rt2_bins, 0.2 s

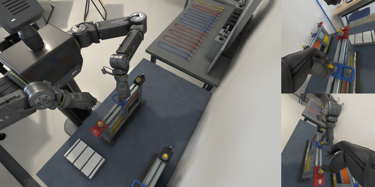R 352 -63 393, 0 0 -100, 51 86 1, 26, tips 12 20 105, 20 58 106, 6 59 105, -9 34 55, -18 33 50. L 409 85 285, -5 -1 -100, -70 71 3, 6, tips 13 -28 104, 20 -48 105, 5 -46 105, -8 -36 47, -18 -35 43. Base. Camera 684 -175 965, -27 44 -86, 83 55 2

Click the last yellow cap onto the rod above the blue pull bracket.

0 128 128 128 128 128 128 173 128 128 128 128 128 128 128 128 128 128 128 128 128 128 128 128 128 130 128 128 128 255 128 126 127 128 129 128 128 128 128 128 128 128 128 128 128 128 128 128
